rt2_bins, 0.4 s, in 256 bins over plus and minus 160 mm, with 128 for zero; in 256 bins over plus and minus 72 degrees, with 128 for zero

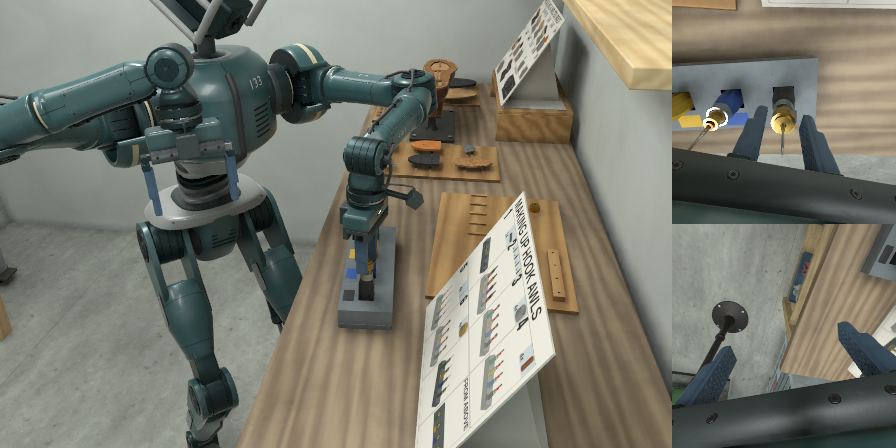R 428 -217 1115, 14 0 -99, 26 97 4, 110. L 515 55 940, 0 1 -100, 54 -84 -1, 35. Base. Camera 1298 -543 1565, -72 49 -48, 57 82 -2

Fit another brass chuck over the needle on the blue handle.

0 128 128 128 128 128 128 0 128 128 130 128 128 128 173 128 128 128
